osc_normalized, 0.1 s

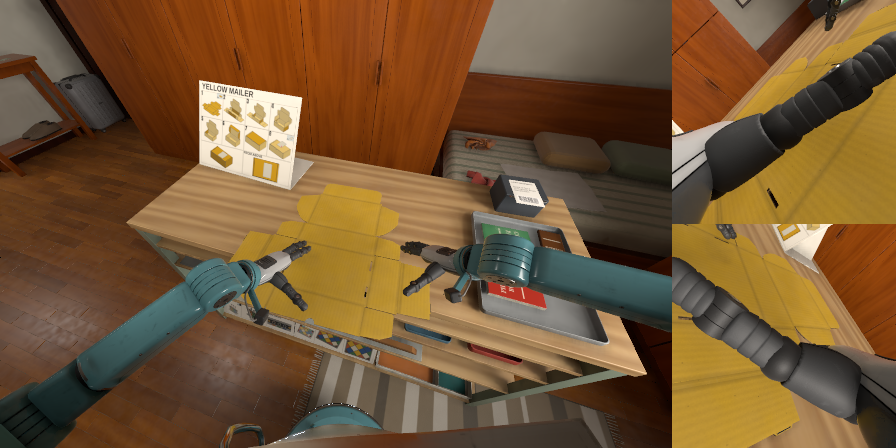R 408 -248 853, -9 -3 -100, 95 29 -9, 96, tips 122 1 32, 27 144 97, 4 153 102. L 446 103 827, 11 -7 -99, -82 55 -13, 96, tips 122 -1 31, 27 -144 97, 5 -153 102. Base. Head -4 48. Camera 142 -5 1373, 67 -5 -74, -7 -100 0

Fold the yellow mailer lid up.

[0.055, -0.059, -0.012, 0.006, -0.028, 0.104, -1.00, 0.000, 0.000, 0.000, 0.000, 0.000, 0.000, 0.000, 0.000, 0.000, -0.043, -0.081, -0.039, -0.048, -0.057, -0.014, -1.00, 0.000, 0.000, 0.000, 0.000, 0.000, 0.000, 0.000, 0.000, 0.000, 0.000, 0.000, 0.000, 0.000, 0.000]
